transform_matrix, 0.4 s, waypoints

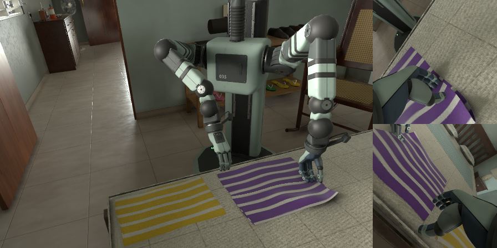R 474 93 58, -7 -5 -100, 70 71 -8, 60, tips 12 3 104, 18 75 105, 3 75 105, -11 76 102. L 402 407 22, 37 38 -85, 60 60 53, 20, tips 13 -23 105, 18 -56 106, 3 -56 106, -10 -56 102. Camera 1214 375 636, -77 -44 -47, -47 88 -7
right matrix: -0.707 0.704 -0.067 0.474 0.707 0.705 -0.053 0.093 0.010 -0.085 -0.996 0.058; gripper: 0.060; thumb: 0.012 0.003 0.104; index: 0.018 0.075 0.105; middle: 0.003 0.075 0.105; ring: -0.011 0.076 0.102
left matrix: -0.708 0.600 0.372 0.402 0.706 0.595 0.384 0.407 0.009 0.535 -0.845 0.022; gripper: 0.020; thumb: 0.013 -0.023 0.105; index: 0.018 -0.056 0.106; middle: 0.003 -0.056 0.106; ring: -0.010 -0.056 0.102

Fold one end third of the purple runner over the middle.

right matrix: -0.707 0.704 -0.067 0.474 0.707 0.705 -0.054 0.094 0.010 -0.086 -0.996 0.057; gripper: 0.059
left matrix: -0.710 0.596 0.375 0.403 0.704 0.593 0.391 0.409 0.011 0.541 -0.841 0.033; gripper: 0.022; index: 0.018 -0.057 0.106; middle: 0.004 -0.058 0.107
